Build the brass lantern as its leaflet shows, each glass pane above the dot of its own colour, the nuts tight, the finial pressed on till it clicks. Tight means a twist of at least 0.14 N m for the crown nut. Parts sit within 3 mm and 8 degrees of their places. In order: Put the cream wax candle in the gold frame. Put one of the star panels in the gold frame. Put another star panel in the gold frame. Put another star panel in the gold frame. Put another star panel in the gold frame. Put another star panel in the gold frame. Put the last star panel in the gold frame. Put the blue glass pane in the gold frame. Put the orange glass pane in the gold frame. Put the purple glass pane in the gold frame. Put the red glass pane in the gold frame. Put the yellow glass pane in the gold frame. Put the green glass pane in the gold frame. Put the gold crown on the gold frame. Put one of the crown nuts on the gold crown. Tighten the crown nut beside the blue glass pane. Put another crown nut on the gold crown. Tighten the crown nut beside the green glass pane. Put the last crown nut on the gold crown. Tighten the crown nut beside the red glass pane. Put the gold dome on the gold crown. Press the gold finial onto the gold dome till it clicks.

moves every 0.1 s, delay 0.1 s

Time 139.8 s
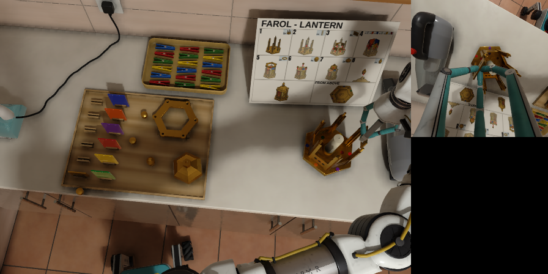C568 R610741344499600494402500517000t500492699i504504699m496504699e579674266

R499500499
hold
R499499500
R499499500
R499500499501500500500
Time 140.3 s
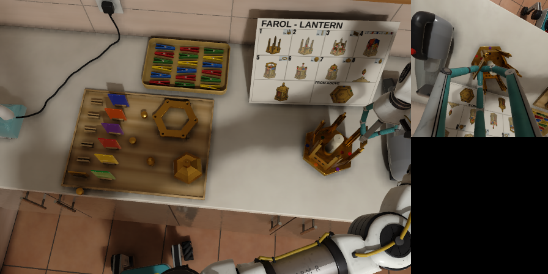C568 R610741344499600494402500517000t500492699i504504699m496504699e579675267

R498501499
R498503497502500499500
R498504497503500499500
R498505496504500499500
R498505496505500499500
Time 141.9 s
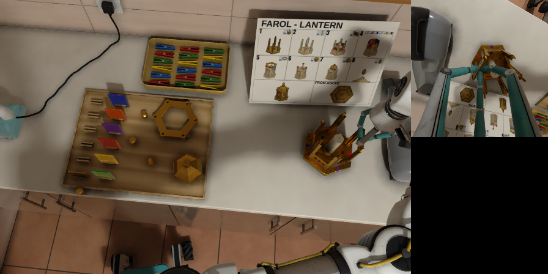C568 R610746344500600501402500517000t500492699i504504699m496504699e581673260

R498508498501501499500
R498509498
R499510498500500498500
R498510499
R498511499499500498500
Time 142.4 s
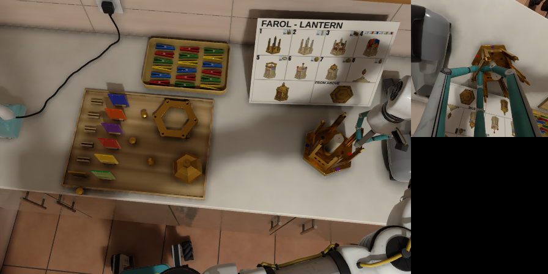C568 R610750344501600502402501518000t500492699i504504699m496504699e581673259

R498512499
R498514499500500498500
R498514498
R498515498
R499514498
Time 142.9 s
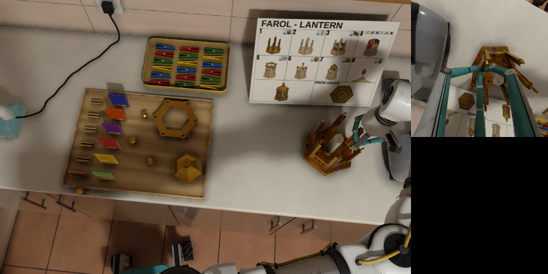C568 R609757344504600501402503518000t500492699i504504699m496504699e581673260

R499515499
R499515499
R499515499
R499514499
R499514499
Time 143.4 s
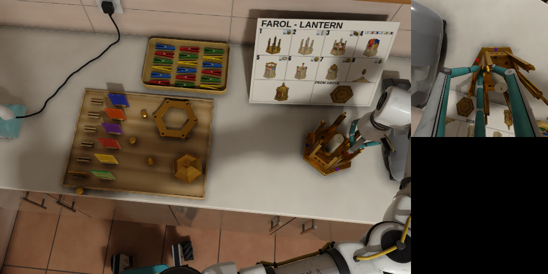C568 R609764344503600501402503518000t500492699i504504699m496504699e580675261

R499513499
R498511499
R498510499
R498509499
R499508499
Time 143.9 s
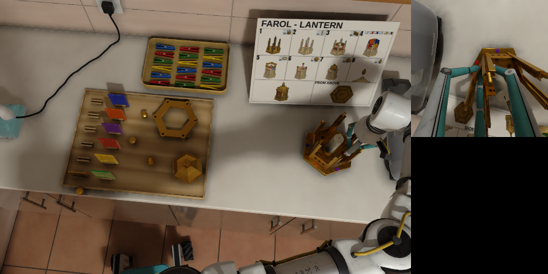C568 R609770344504600501402503518000t500492699i504504699m496504699e580676262

R499505499
R498502499
R498501499
hold
hold
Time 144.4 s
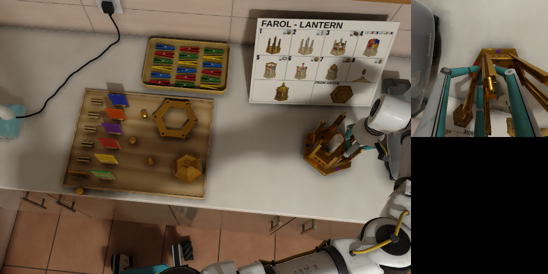C568 R609772344504600501402503518000t500493699i505504699m496504699e580677263

Rt500508498i492495497m508495497
Rt500499500i500500501m500500501
Ri501500500m499500500
Rt500498500i501500500m499500500
Rt500499500i501501499m498501499
Rt500498499i502501499m498501499
Rt500498499m498501499
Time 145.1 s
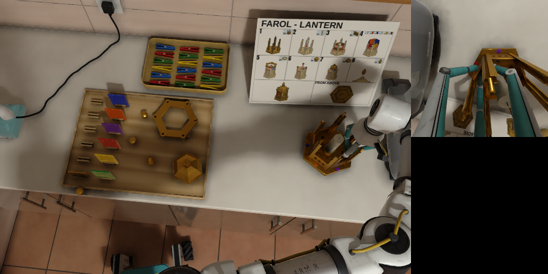C568 R609772344504600501402503518005t500489700i506505699m494505699e580677263

Ri502501500m498501500
Rt500495501i505502501m494502501
Ri506502501m494502501
R499497498
hold
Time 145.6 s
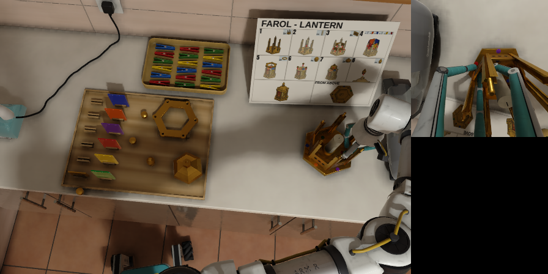C568 R609772344504600501402503518016t500484700i512508699m488508699e580677263

Rm499500500
R498497499m499500500
R498494499
R498488499
R499479498
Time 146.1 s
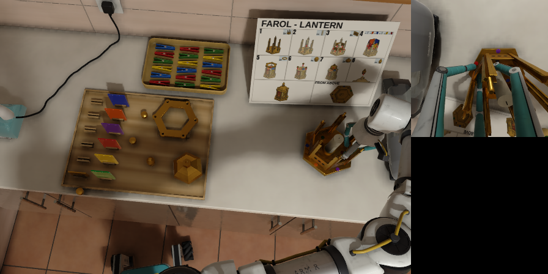C568 R609771344504600501402503518020t500483700i514508700m486508699e580676262

R499469498
R499459498i501500500m499500500
R498452499
R498448499
R498447499
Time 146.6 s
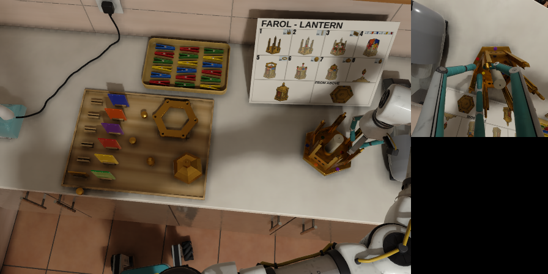C568 R609755344504600501402503518021t500483700i515508700m485508699e581673259

R499449499
R499453499
R499460499
R498469498
R498479498
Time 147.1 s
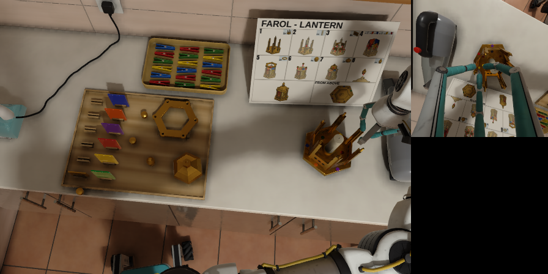C568 R609738344503600501402503518021t500483700i515508700m485508699e581671259

hold
hold
hold
hold
R492498498499499500500t500499500
R484497497499497500500
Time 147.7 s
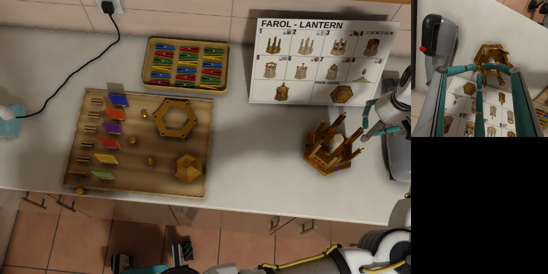C568 R609734344504600501402503518021t500483700i515508700m485508699e581671259

R472496496499494500500
R461495495499491501500t500499500i501501500m499501500
R448494495499488502500
R438493496499486502500t500498500i502501500m498501500
R432493495499485502500
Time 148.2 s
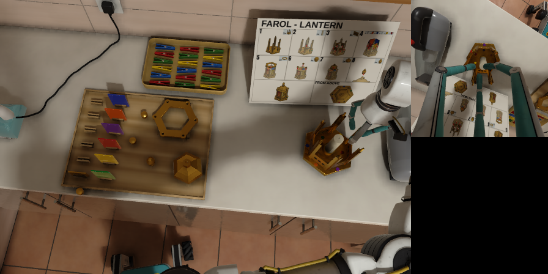C568 R596733342503600500400503506023t500482700i516509700m484509700e581669255

R430493494499485502500i501501500e501502497
R429495493499484502500
R429498493499484502500
R429500493499484502500
R429502493499484502500i501500500
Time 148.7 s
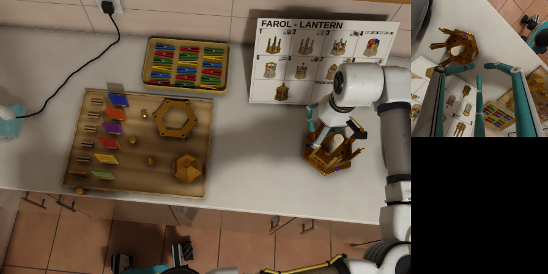C568 R568732339502600499401501484026t500480700i517510700m483510700e582670254

R428502493499484501500
R428502493500484501500
R429502493500484501500
R429502493500484501500t500499500m499501500
R429503493499484501500e493510530
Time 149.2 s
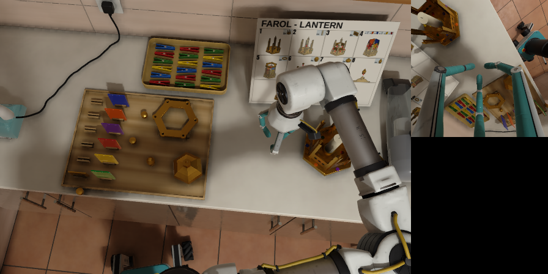C568 R542733336501600499407501464027t500480700i518510700m483510700e581672260

R428504494499484500500e491511534
R428503494500484500500e488511538
R428503493500484500500t500499500i501501500m499500500
R429502493500484501500
R430502493500484501500
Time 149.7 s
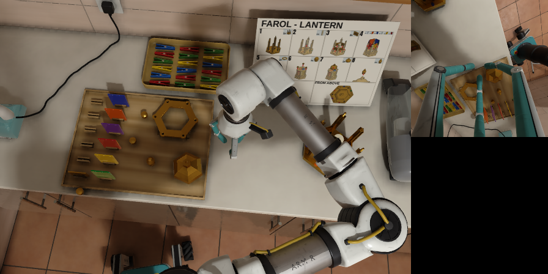C568 R510735332502600499419501441029t500479700i518510700m482510700e573679280

R429503493500484501500
R428503493500484500500m499501500e468515550
R428503493500484500500e463513551
R429502493500484500500
R429502493500484501500
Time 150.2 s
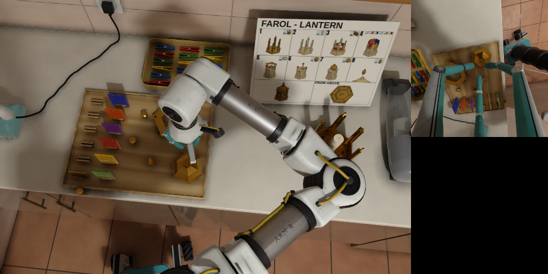C568 R482737330502600499435501424031t500479700i519511700m481511700e557686302

R429502493500485501500t500499500i501501500e453501545
R428501494500484500500e450497544
R428501494500484500500e447489542
R428502493500484500500e445489538
R430503493500484501500t500499500i501500500m499500500e444492533
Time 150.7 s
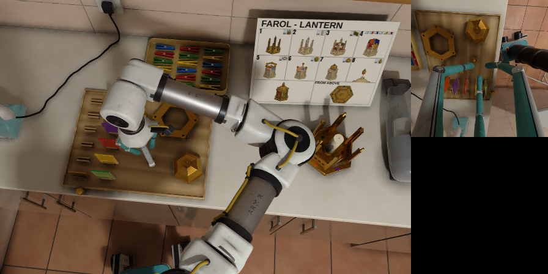C568 R456738327502600499452500412032t500478700i520512700m481511700e539686318

R431504493500484501500
R432506493500484501500
R432512494500485501500
R433518494501485501500
R435525494501486500500
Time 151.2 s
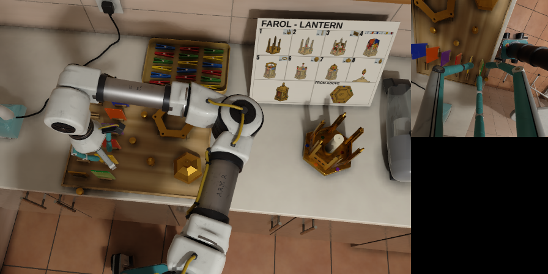C568 R425741325502600499476499403034t500477700i520512700m480511700e507686332

R438527494501486500500
R446527494500488501500
R456525494500490501500
R471522496
R483518497501496501500
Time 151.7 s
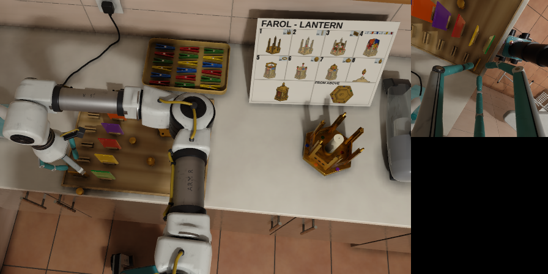C568 R403752323502600499493499400034t500477700i520512700m480511700e486691333

R493512498
hold
hold
hold
hold
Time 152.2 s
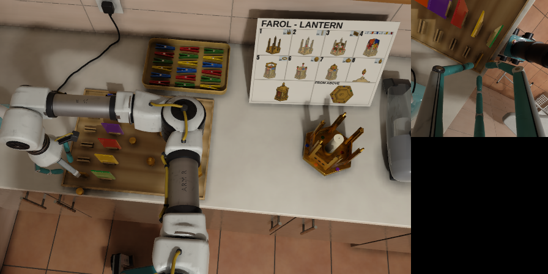C568 R400756323501600500496500400034t500477700i520512700m480511700e485692333

hold
hold
R500500499
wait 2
R500503499
R500508499i499500500m501500500
R500516499
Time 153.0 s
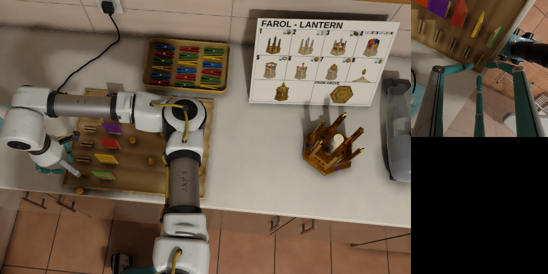C568 R401757323501600500496500400034t500477700i520512700m480511700e486693333

R500523499t500501500i499499500
R500526499
R499526499t500503499i498499499m502499499
R499524499m501499500
R499524498
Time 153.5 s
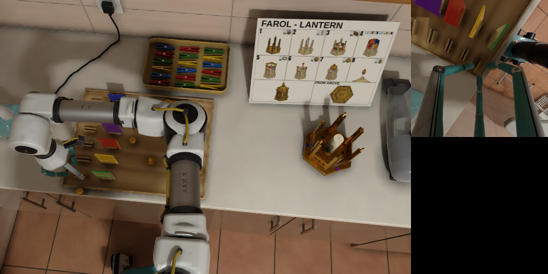C568 R401767323501600500496500400030t500479700i519511699m481511699e486698331

R499520498m501500500
R499514499
R499508499
hold
hold
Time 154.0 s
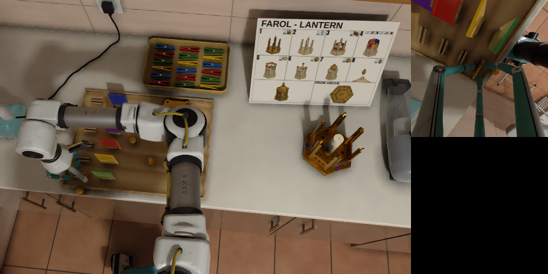C568 R401774323501600500496500400028t500480699i518510699m482511699e486701331

Rt500502500i499499500m502499500
Rt500504500i497498500m504497500
Rt500504500
Rt500504500i497498500m504497500
Rt500504500i497498500m504498500
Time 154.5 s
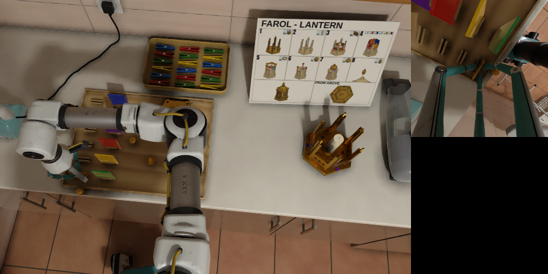C568 R401774323501600500496500400019t500484699i515509699m486508699e486701331

Rt500504500i497498500m504498500
Rt500504500i497498500m504498500
Rt500504500i497498500m504498500
Rt500504500i497498500m504498500
Rt500504500i497498500m504498500
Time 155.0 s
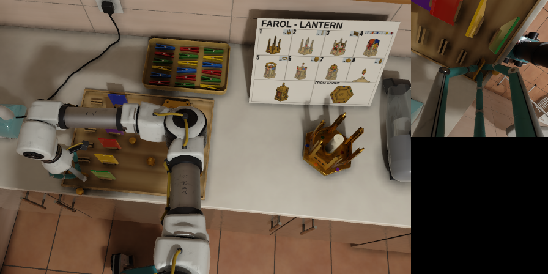C568 R401774323501600500496500400008t500490699i510506699m492505700e486701331

Rt500499500i497498500m499500500
Ri496498501
Ri496498500
Ri496497500
Rt500502499i497498498m503498499
